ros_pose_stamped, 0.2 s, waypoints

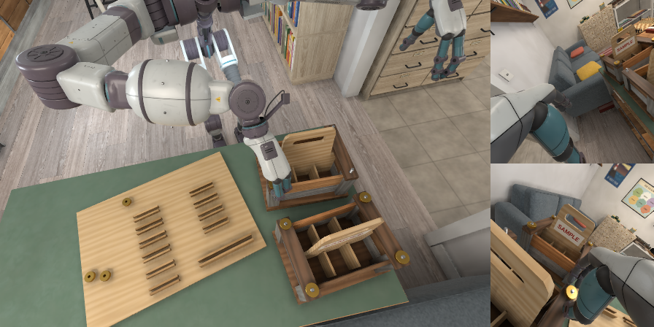R 826 -23 913, 1 -1 -100, 100 2 1, 39, tips 21 27 153, 33 87 155, 9 87 155. L 679 498 1045, 0 1 -100, -100 -1 0, 119, tips 21 14 152, 30 -130 154, 6 -130 154. Camera 1088 -155 1523, -49 11 -86, 34 94 -7
right_pose: {position: {x: 0.8259, y: -0.0229, z: 0.9132}, orientation: {x: 0.699, y: 0.715, z: -0.001, w: 0.007}}
right_gripper: {position: 0.0394}
right_thumb: {thumb_x: 0.0213, thumb_y: 0.0272, thumb_z: 0.1528}
right_index: {index_x: 0.0333, index_y: 0.0869, index_z: 0.1548}
right_middle: {middle_x: 0.0087, middle_y: 0.0871, middle_z: 0.1548}
left_pose: {position: {x: 0.6795, y: 0.4982, z: 1.0455}, orientation: {x: -0.709, y: 0.705, z: 0.001, w: 0.003}}
left_gripper: {position: 0.1190}
left_thumb: {thumb_x: 0.0214, thumb_y: 0.0135, thumb_z: 0.1519}
left_index: {index_x: 0.0299, index_y: -0.1296, index_z: 0.1536}
left_middle: {middle_x: 0.0058, middle_y: -0.1301, middle_z: 0.1545}

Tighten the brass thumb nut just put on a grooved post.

right_pose: {position: {x: 0.8261, y: -0.0219, z: 0.9120}, orientation: {x: 0.691, y: 0.723, z: 0.000, w: -0.002}}
right_gripper: {position: 0.0324}
right_thumb: {thumb_x: 0.0213, thumb_y: 0.0311, thumb_z: 0.1538}
right_index: {index_x: 0.0333, index_y: 0.0839, index_z: 0.1548}
right_middle: {middle_x: 0.0087, middle_y: 0.0841, middle_z: 0.1548}
left_pose: {position: {x: 0.6794, y: 0.4986, z: 1.0458}, orientation: {x: -0.709, y: 0.705, z: 0.001, w: 0.003}}
